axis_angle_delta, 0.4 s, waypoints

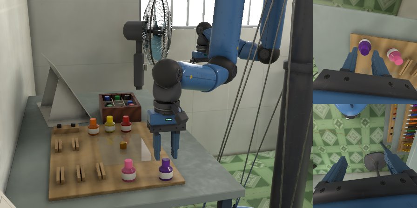R 390 -216 120, 0 0 -100, 54 84 0, 94. L 86 569 84, 0 -1 -100, 68 73 0, 37. Base. Camera -396 1317 496, 54 -79 -29, -82 -57 1

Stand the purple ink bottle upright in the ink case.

right position: 0.0 0.0 0.0
left position: -0.2 0.0 -1.5; rotation: 1.00 0.00 0.03 0.5
base: 0.0 0.0 0.0
